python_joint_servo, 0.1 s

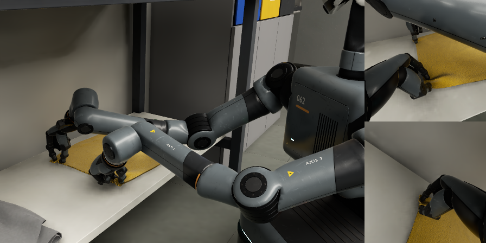R joints 43 26 -3 62 -3 -82 53, 711 -436 18, 0 0 -100, 62 -78 0, 4, tips 17 31 124, 25 59 125, 6 44 75, -13 40 67. L joints 64 -1 -51 61 64 -58 27, 559 -265 13, -40 -32 -86, -73 68 8, 0, tips 19 -35 121, 24 -57 122, 6 -44 67, -13 -40 59. Torso joints 9. Camera 706 783 568, -29 -90 -33, -96 29 5
right.servo_j([0.747, 0.447, -0.054, 1.080, -0.061, -1.428, 0.924])
right.gripper.move(0.004)
right.move_thumb(0.017, 0.031, 0.124)
right.move_index(0.025, 0.059, 0.125)
right.move_middle(0.006, 0.044, 0.075)
right.move_ring(-0.013, 0.040, 0.067)
left.servo_j([1.110, -0.017, -0.891, 1.072, 1.113, -1.004, 0.479])
left.gripper.move(0.000)
left.move_thumb(0.019, -0.035, 0.121)
left.move_index(0.024, -0.057, 0.122)
left.move_middle(0.006, -0.044, 0.067)
left.move_ring(-0.013, -0.040, 0.059)
torso.move(0.009)

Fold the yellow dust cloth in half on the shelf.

right.servo_j([0.738, 0.441, -0.058, 1.083, -0.065, -1.432, 0.927])
right.gripper.move(0.000)
right.move_thumb(0.017, 0.036, 0.124)
right.move_index(0.024, 0.054, 0.125)
right.move_middle(0.006, 0.043, 0.075)
left.servo_j([1.119, -0.033, -0.892, 1.034, 1.119, -0.992, 0.462])
left.move_thumb(0.018, -0.040, 0.120)
left.move_index(0.024, -0.053, 0.121)
left.move_middle(0.006, -0.044, 0.064)
left.move_ring(-0.013, -0.041, 0.057)
